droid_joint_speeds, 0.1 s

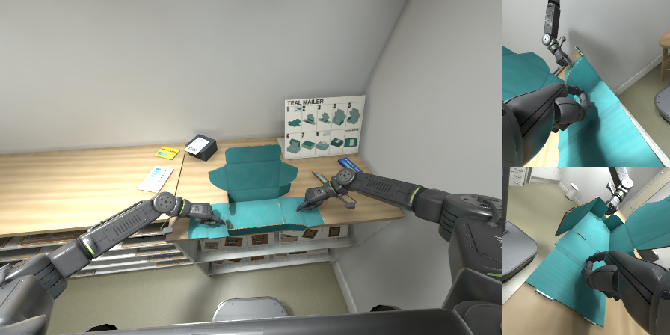R joints 60 55 -95 76 127 -49 -93, 466 -269 867, 0 3 -100, 4 100 3, 0, tips 28 65 79, 24 92 102, 4 33 54, -9 32 49, -18 31 46. L joints 30 49 -59 94 98 -48 -69, 420 145 871, 1 -18 -98, -8 98 -18, 0, tips 27 -66 80, 23 -91 103, 5 -34 54, -8 -31 49, -18 -32 45. Torso joints 842. Base. Head -3 48. Camera 130 -3 1511, 67 -4 -74, -5 -100 0

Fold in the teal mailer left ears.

[0.00, 0.00, 0.00, 0.00, 0.00, 0.00, 0.00, 1.00, 0.000, 0.000, 0.000, 0.000, 0.000, 0.000, 0.000, 0.000, 0.000, 0.000, 0.000, 0.000, 0.000, 0.000, 0.000, 0.10, -0.15, -0.05, -0.05, -0.08, -0.08, 0.08, 1.00, 0.000, 0.000, 0.000, 0.000, 0.000, 0.000, 0.000, 0.000, 0.000, 0.000, 0.000, 0.000, 0.000, 0.000, 0.000, 0.000, 0.000, 0.000, 0.00, 0.00, 0.00]
